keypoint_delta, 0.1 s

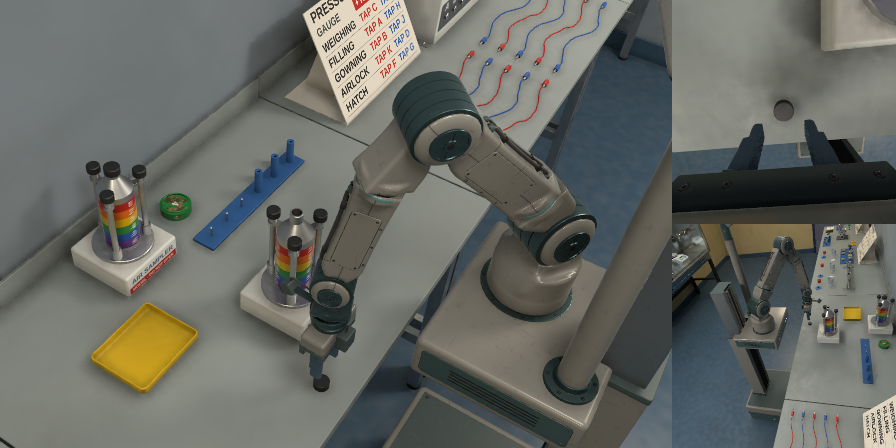R 75 1170 811, 0 100 0, 52 0 85, 46. Base. Camera 1249, 6 71 70, 100 -8 0

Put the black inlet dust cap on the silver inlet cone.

R500528500500499499500500499 B500500500
